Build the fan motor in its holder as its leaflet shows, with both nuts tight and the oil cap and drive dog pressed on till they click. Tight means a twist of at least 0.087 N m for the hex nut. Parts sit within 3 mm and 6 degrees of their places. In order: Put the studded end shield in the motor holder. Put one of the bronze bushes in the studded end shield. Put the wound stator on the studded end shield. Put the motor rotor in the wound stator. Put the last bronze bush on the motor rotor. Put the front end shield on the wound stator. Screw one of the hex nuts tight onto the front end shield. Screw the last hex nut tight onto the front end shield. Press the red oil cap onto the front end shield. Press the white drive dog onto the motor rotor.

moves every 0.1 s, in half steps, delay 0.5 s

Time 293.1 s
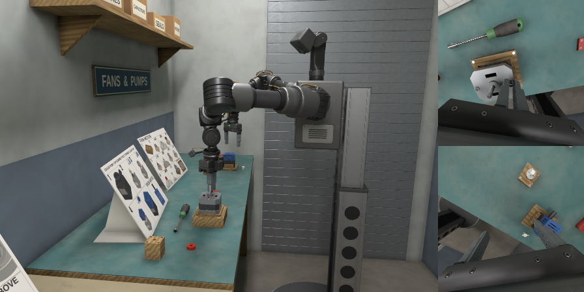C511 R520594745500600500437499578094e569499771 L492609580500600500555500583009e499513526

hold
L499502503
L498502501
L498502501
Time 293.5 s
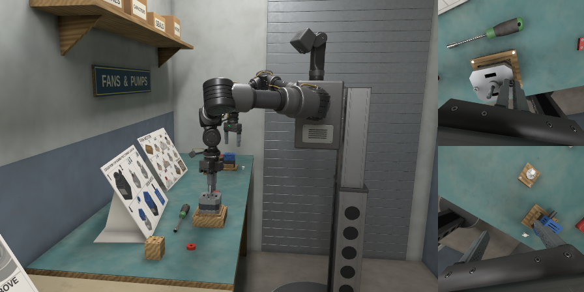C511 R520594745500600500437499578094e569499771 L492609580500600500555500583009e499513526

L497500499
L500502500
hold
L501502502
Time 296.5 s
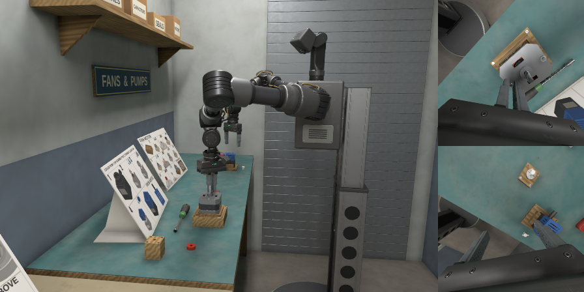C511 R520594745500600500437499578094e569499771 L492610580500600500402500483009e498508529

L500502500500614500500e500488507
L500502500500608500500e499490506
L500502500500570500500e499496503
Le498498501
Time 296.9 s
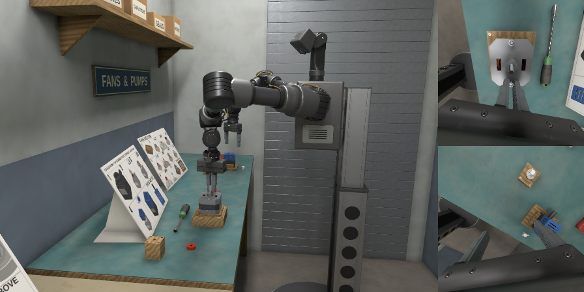C511 R520593745500600500437499578094e569499771 L492610580500600500421500561009e499508529

hold
L500502500500500500500
hold
hold
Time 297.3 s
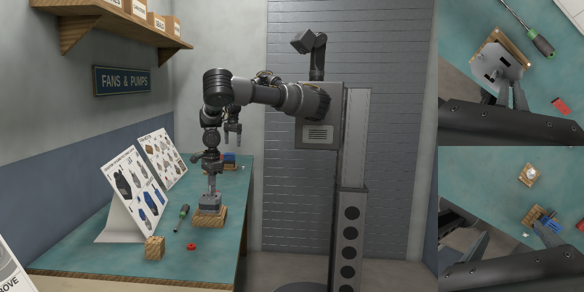C511 R520593745499600500437499578094e569499771 L492610580500600500470500595009e498506530

L500502500500500500514
L500502500500500500508
hold
hold
hold
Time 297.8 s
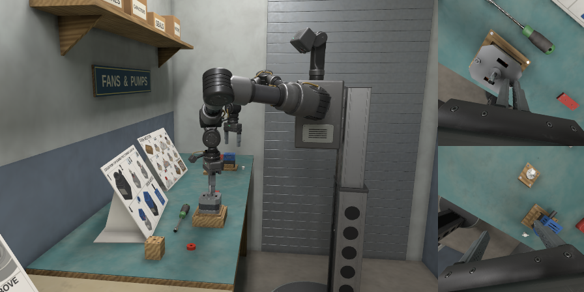C511 R520594745500600500437499578094e569499771 L492610580500600500472500596009e498506530

L500502500
L500502500500474500500
L498502501500432500500
L498500501500402500500
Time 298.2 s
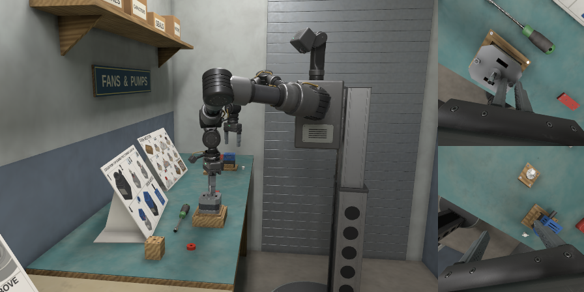C511 R520594745500600500437499578094e569499771 L492611580500600500472500596017e498506530

L500500500500390500500e501506494
L502500499500388500500e501506494
L502498499500388500500e501508494
L500500500500388500500e501510494
L500502500500388500500e501510494
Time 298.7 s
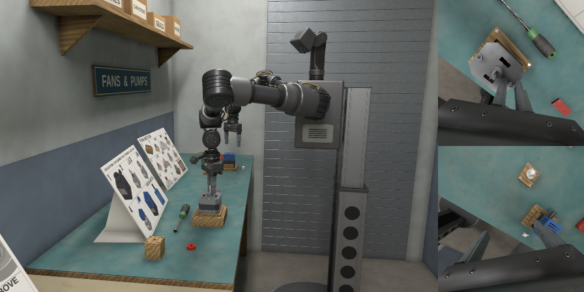C511 R520594745500600500437499578094e569499771 L492611580500600500444500583017e498508530

L500500500500388500500e501508494
L500500500500388500500e501508497
L500500500500388500500e499508496
L500500500500388500500e501510497
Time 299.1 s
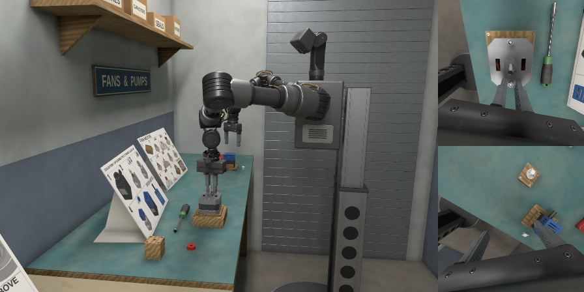C511 R520594745500600500437499578094e569499771 L492611580500600500400500508017e498510529

L500500500500390500500e501510497
L502500499500388500500e501510494
L500500500500388500500e499508496
L502502499499388498500e499510496
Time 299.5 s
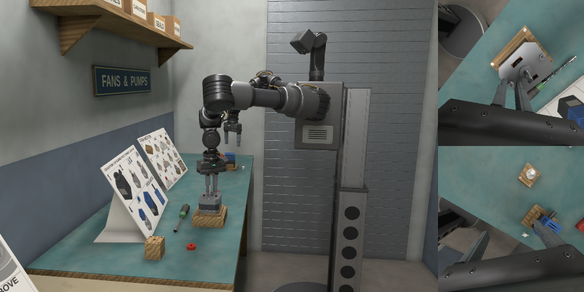C511 R520594745500600500437499578094e569499771 L492611580500600500420500441017e499511528

L500500500500390500500e501508497
L500500500500390500500e501508494
L500498500500388500500e501508497
L500500500500390500500e501510497
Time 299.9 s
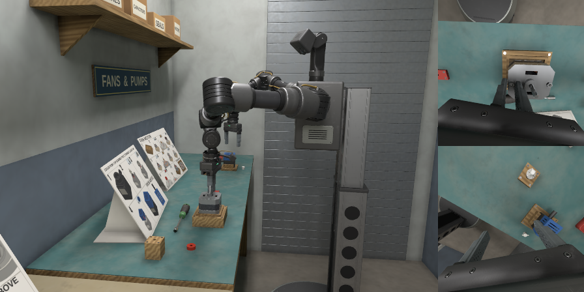C511 R520594745500600500437499578094e569499771 L492611580500600500487500401017e499513527

L500502500500388500500e501510497
L500500500499388498500e499508496
L501498502500388500500e499506496
L501500502500390500500e499506496
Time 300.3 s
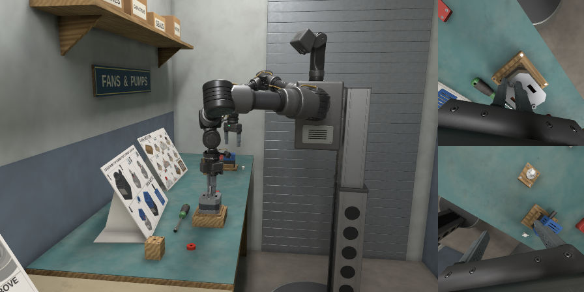C511 R520594745500600500437499578094e569499771 L492611580500600500562500422017e499515526

L502502499500388500500e501508497
L500500500500388500500e501508497
L500500500500412500500e501506497
L500498500502456499500
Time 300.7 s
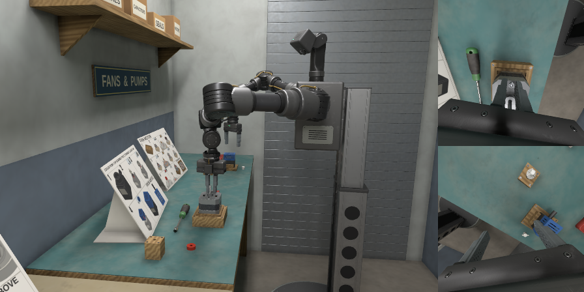C511 R520593745500600500437499578094e569499771 L492611580500600500600500501017e499517526

hold
hold
hold
L500500500500504500483
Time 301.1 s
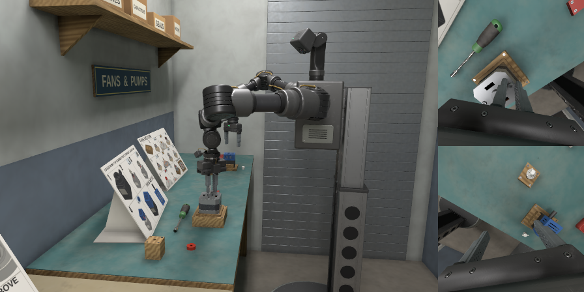C511 R520594745500600500437499578094e569500771 L492611580500600500576500565017e499519525

hold
L502500499500506500500
L502500499500516500500
L502500499500550500500
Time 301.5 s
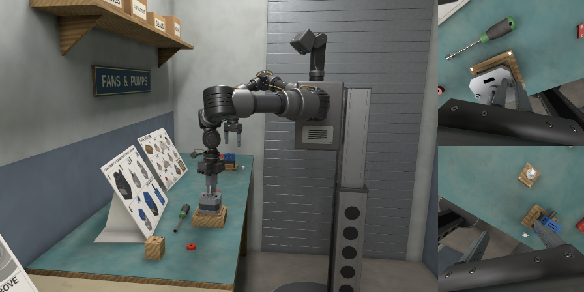C511 R520594745500600500437499578094e570500771 L492611580500600501569499573017e499518525

L502500499500586500500
L500500500500606500500e498490508
L500500500498610501500e497486509
L500500500498612501500e497488507
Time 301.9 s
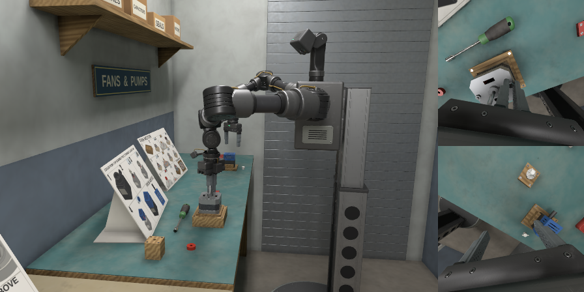C511 R520594745500600500437499578094e570500771 L492611580500600501576499565009e499518525

L500500500500612500500e499494503
L500500500500610500500e499492498
L499500498501610502500e499488503
L499500498501610502500
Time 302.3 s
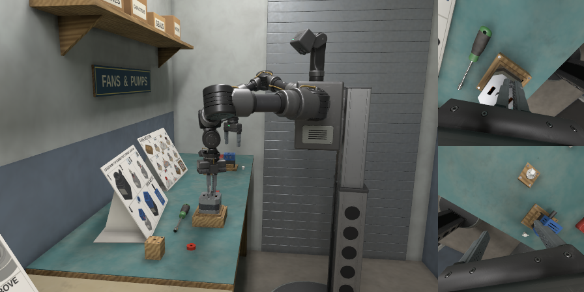C511 R520594745500600500437499578094e569499771 L492611580500600500600500496009e499517526

L497500499500610500500
L497500499500610500500
L497500499501612502500
L498500501501612502500e499488503
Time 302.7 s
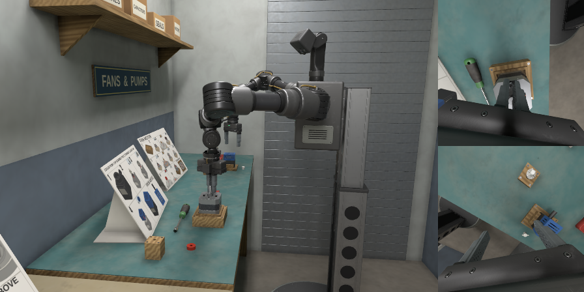C511 R520593745500600500437499578094e569499771 L492611580500600500574500433009e499515526

L498500501501612502500e500486507
L498500501501610502500e501488504
L498500501501612502500e501492504
L498500501500610500500e499492506
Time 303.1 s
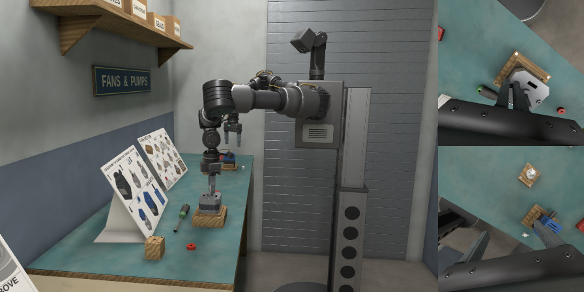C511 R520594745500600500437499578094e569499771 L492611580501600500504500400009e499514527

L499500503500610500500e499492506
L499500503501610502500e499492503
L499500503503610501500e499490503
L499500503502610499500
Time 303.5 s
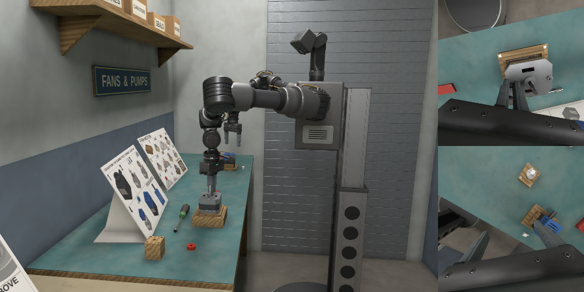C511 R520594745500600500437499578094e569499771 L492611580500600500424500435009e499512528

L499500503500612500500
L499500503500612500500
L499500503500610500500
L501500502500608500500e500488507
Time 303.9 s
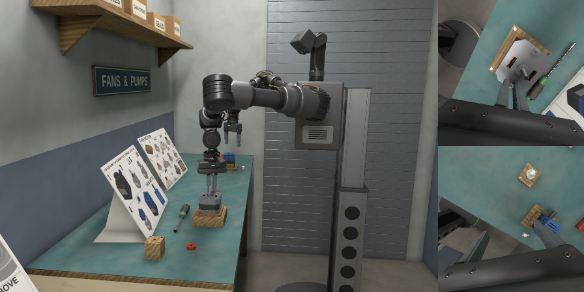C511 R520593744500600500437499578094e569499771 L492611580500600500400500498009e498510528

L501500502502602499500e502486506
L501500502502568499500e501492502
L501500502500526500500
hold
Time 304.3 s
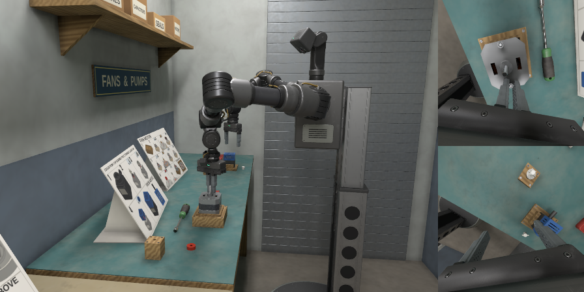C511 R520594745500600500437499578094e569499771 L492611580500600500436500577009e498508529

hold
hold
L501500502500498500514
L501498502500496500508
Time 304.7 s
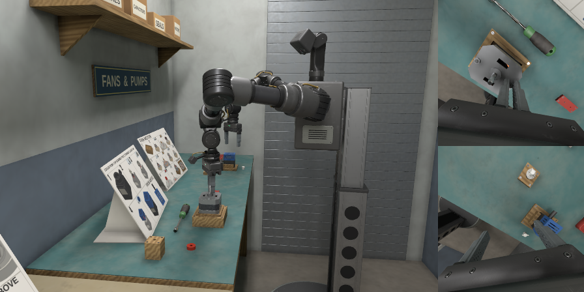C511 R520593745500600500437499578094e569499771 L492611580500600500471500596009e498506530

L501500502500494500500
L503500501500484500500
L502500499500450500500
L499500498500412500500
L499500498500394500500
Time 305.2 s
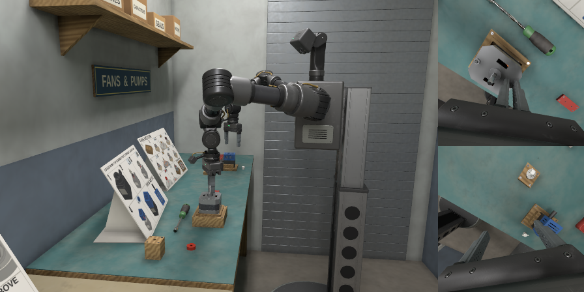C511 R520594745500600500437499578094e569499771 L492611580500600500469500595017e498506531

L500500500500390500500e501506494
L501500502500390500500e501504497
L500500500500388500500e501506497
L500500500500388500500
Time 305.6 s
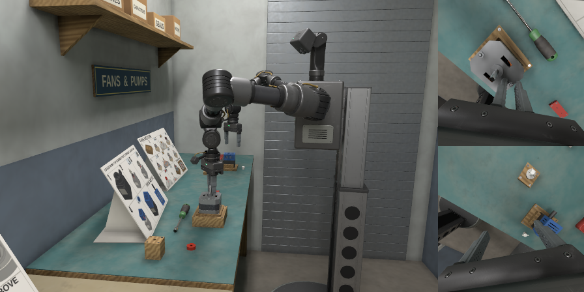C511 R520594745500600500437499578094e569499771 L492611580500600500431500573017e498508530

L501500497500390500500
L500500500500388500500
L500500500500390500500
L500500500500390500500e500504500
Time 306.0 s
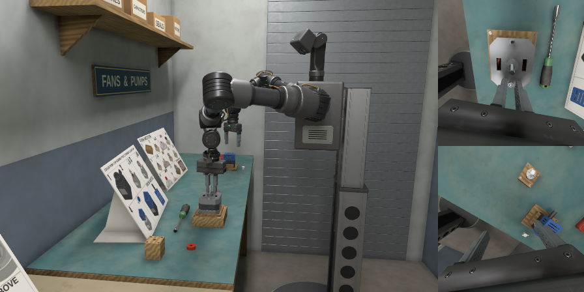C511 R520594745500600500437499578094e569499771 L492611580500600500400500502017e498509529

L500498500500390500500
L500498500500390500500
L502500499500390500500
L502500499499390498500
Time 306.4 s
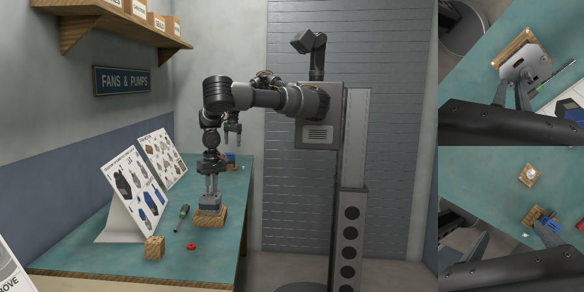C511 R520594745500600500437499578094e569499771 L492611580500600501422500437017e499512527

L500500500499390498500e499504498
L500500500500390500500e500502500
L501500502500388500500e500506500
L501500502500390500500e501510497
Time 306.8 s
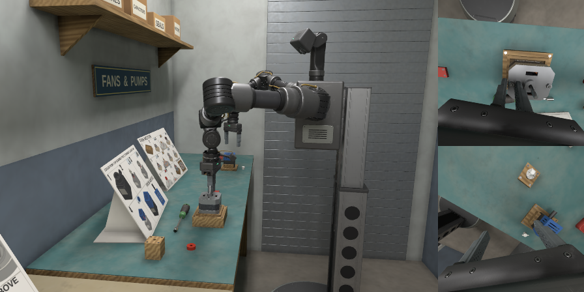C511 R520594745500600500437499578094e569499771 L492611580500600501500501400017e499514526

L500500500500388500500e501508497
L501500497499390498500e501508497
L500500500500390500500e501508497
L500500500500388500500e501506497
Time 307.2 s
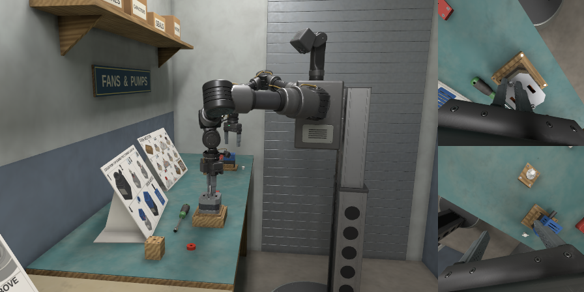C511 R520594745500600500437499578094e569499771 L492611580500600500564500423017e499515526

L500500500500390500500
L500500500500390500500
L502502499500396500500e500502500
L500500500500432500500e499492503
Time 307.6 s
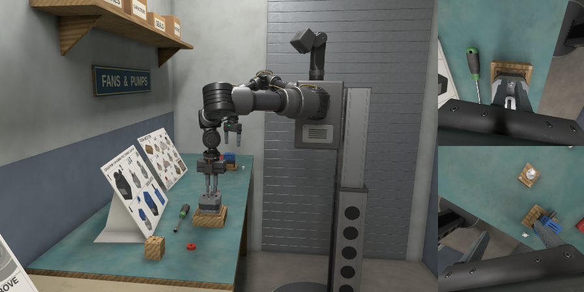C511 R520594745500600500437499578094e569499771 L492611580500600500600500493017e499517526

hold
hold
hold
hold
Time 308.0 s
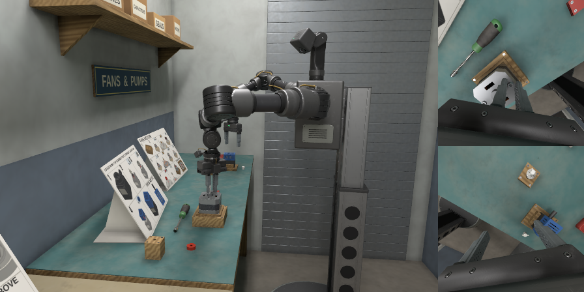C511 R520594745500600500437499578094e569499771 L492611580500600500571500570017e499518525

L500500500500502500483
L500500500500504500500
L500500500500506500500
L500500500502516499500
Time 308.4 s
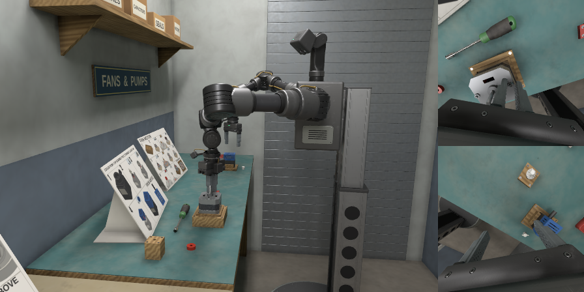C511 R520594745500600500437499578094e570500771 L492611580500600500568500573017e499517526

L500500500500550500500
L500498500500586500500
L500498500500606500500e499488506
L500498500500610500500e499486506
L500498500500610500500e499488506
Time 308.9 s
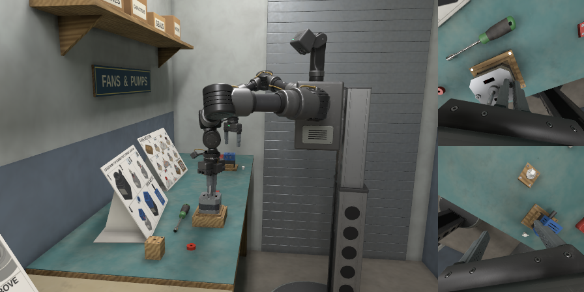C511 R520594745500600500437499578094e569500771 L492611580500600500572500569009e499517525

L500498500500610500500e499490503
L500498500501612502500e501490504
L500498500501612502500e499490503
L498498501501612502500e499490503
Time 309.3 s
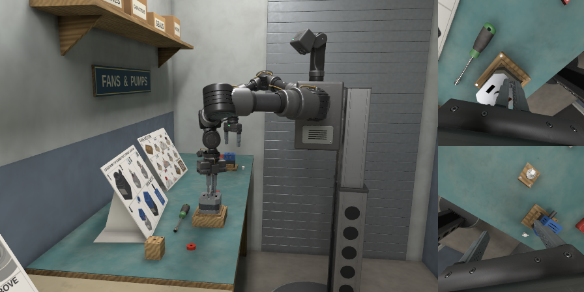C511 R520593745500600500437499578094e569499771 L492611580500600500599500517009e499516526

L498498501500612500500e499490506
L498498501500610500500e499492503
L498498501501610502500e499490503
L498498501501610502500e499490503
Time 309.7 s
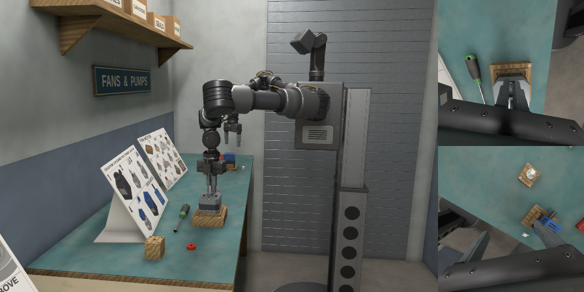C511 R520594745500600500437499578094e569499771 L492611580500600500581500441009e499514527

L498498501501612502500e501490504
L498498501501610502500e501490504
L498498501501612502500e501490504
L499498503501612502500e501490504
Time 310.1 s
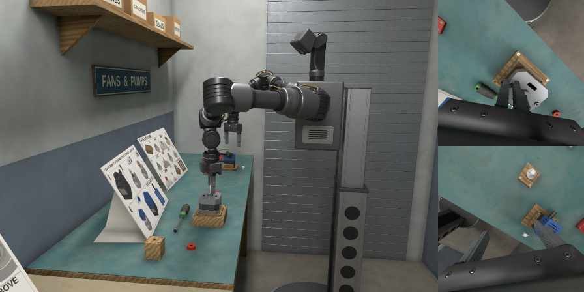C511 R520593745500600500437499578094e569499771 L492611580501600500514500401009e499512528

L499498503500612500500e499490503
L499498503500612500500e499490506
L499498503500610500500e499490503
L499498503502610499500e501508494
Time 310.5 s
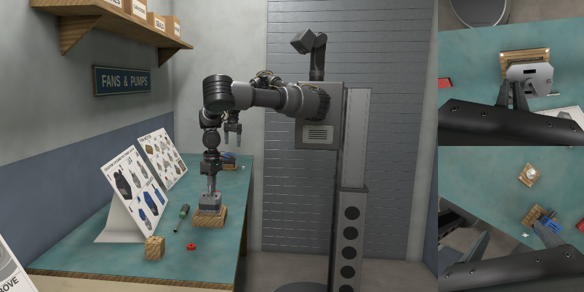C511 R520593745500600500437499578094e569499771 L492611580500600500439500421009e498510528

L499498503502612499500e502512492
L499498503503612501500e501502497
L501498502501610502500
L501498502500610500500
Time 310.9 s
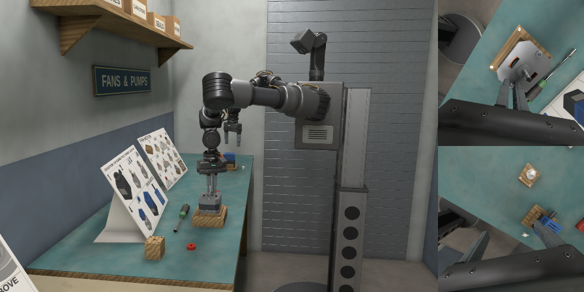C511 R520593744500600500437499578094e569499771 L492611580500600500401500489009e498508530

L501498502500604500500
L501498502500566500500
hold
L501498502500504500500
